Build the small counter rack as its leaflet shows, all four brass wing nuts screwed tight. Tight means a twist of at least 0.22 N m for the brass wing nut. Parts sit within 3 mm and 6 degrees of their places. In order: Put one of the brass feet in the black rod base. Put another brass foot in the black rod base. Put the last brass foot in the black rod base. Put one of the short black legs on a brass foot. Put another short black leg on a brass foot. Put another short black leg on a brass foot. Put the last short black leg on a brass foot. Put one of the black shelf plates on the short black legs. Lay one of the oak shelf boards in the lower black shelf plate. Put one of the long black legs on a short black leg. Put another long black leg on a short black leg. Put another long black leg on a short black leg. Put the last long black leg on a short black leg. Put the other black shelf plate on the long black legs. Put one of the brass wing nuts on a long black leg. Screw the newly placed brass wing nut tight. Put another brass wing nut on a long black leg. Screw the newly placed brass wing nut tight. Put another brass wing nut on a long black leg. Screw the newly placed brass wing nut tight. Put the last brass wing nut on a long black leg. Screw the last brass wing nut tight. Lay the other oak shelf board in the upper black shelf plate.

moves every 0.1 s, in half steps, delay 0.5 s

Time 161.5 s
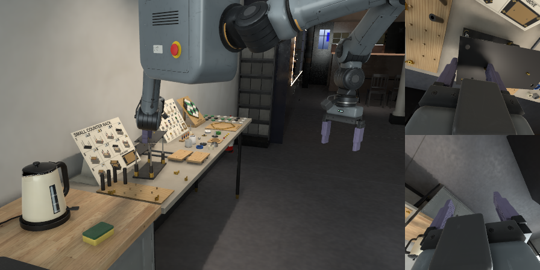C516 R616581504500600500566500425094e616468445 L431627667491599509511492599068e451577576

L499504502
hold
hold
hold
hold
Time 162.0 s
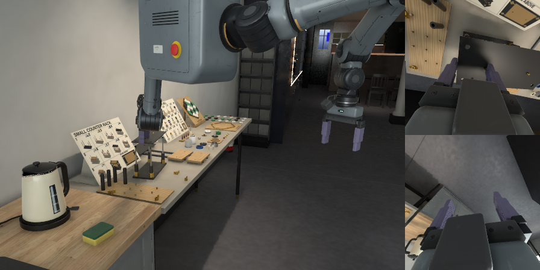C516 R617581504500600500566500425094e616468445 L428628666491599510516492598068e453577575

hold
L500496504
hold
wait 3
L499502502
L497506501504502500500
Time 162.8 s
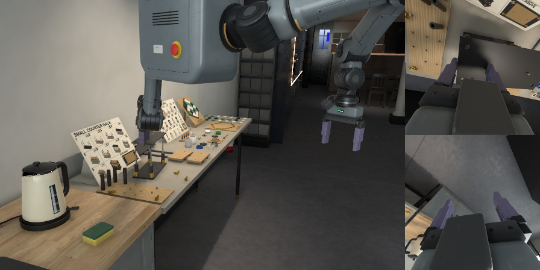C516 R616581504500600500566500425094e616468445 L428629666491599509516492598068e453577575

L497508501
L499508502
L499506502503500499500
L499506502
L499506502
L499506502
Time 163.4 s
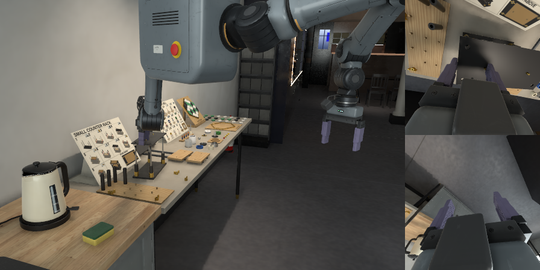C516 R616581504500600500566500425094e616468445 L427630666491599510517491598068e454577575

L500506500
L502508501
L501508503
L501506503
L500506500
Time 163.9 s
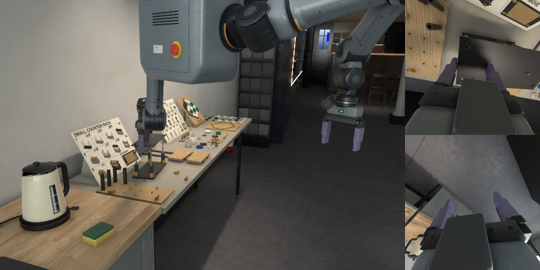C516 R616581504500600500566500425094e616468445 L427633666492599510517491598068e456577576

L500506500
hold
L501498503
hold
L499498502
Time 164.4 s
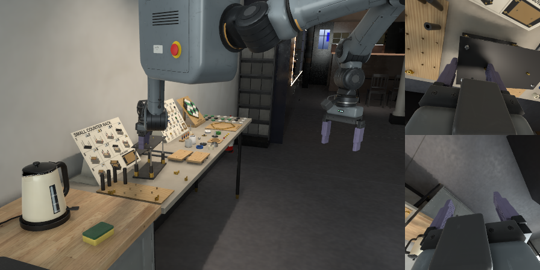C516 R616581504500600500566500425094e616468445 L427636666492599510517491598068e457577576

L499500502
L499514502
L502532501
L502542501504500502500
L502542501
L500542500
